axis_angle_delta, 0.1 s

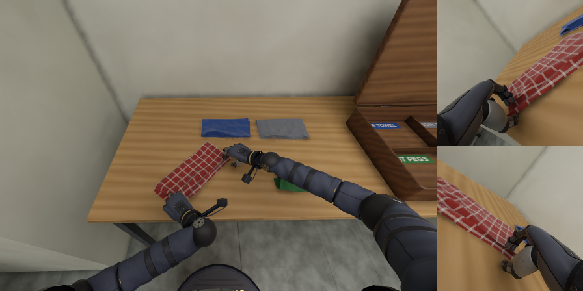R 589 -48 23, 26 27 -93, 62 69 37, 25, tips 15 27 124, 24 67 125, 6 67 125, -10 40 66, -21 39 60. L 387 149 23, 25 26 -93, -67 -64 -37, 25, tips 15 -27 124, 23 -67 126, 6 -67 125, -10 -40 66, -22 -39 59. Base. Head 0 50. Camera 127 0 681, 64 0 -77, 0 -100 0

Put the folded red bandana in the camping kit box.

right position: -1.1 -1.1 0.1; gripper: 2.5; index: 0.0 -0.1 0.0; middle: 0.0 0.0 0.0; ring: 0.0 0.0 0.0; little: 0.0 0.0 0.0
left position: -1.1 -1.1 0.0; rotation: 0.39 -0.91 0.16 0.1; gripper: 2.5; thumb: 0.0 0.0 0.0; index: 0.0 0.0 0.0; middle: 0.0 0.0 0.0; ring: 0.0 0.0 0.0; little: 0.1 0.1 0.1
base: 0.0 0.0 0.0
head: 0.0 0.2
